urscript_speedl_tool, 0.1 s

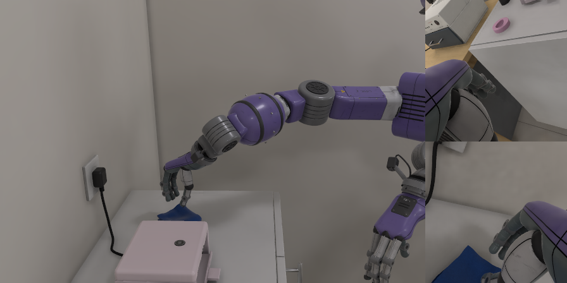R -111 487 1066, -14 99 1, -79 -12 60, 28, tips 15 25 124, 21 68 125, 4 68 125, -12 68 122. L 317 506 776, 0 100 0, 78 0 63, 96, tips 15 12 123, 21 -106 124, 4 -106 125, -13 -107 122. Camera 1354, -1 30 95, 100 4 0

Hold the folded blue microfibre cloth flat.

speedl(in_tool([-0.048, -0.045, -0.009, 0.17, -0.20, 0.17]), a=5) # right
rq_move(182) # right
set_thumb([0.000, 0.000, 0.000]) # right
set_index([0.000, 0.000, 0.000]) # right
set_middle([0.000, 0.000, 0.000]) # right
set_ring([0.000, 0.000, 0.000]) # right
speedl(in_tool([0.000, 0.000, 0.000, 0.00, 0.00, 0.00]), a=5) # left
rq_move(0) # left
set_thumb([0.000, 0.000, 0.000]) # left
set_index([0.000, 0.000, 0.000]) # left
set_middle([0.000, 0.000, 0.000]) # left
set_ring([0.000, 0.000, 0.000]) # left
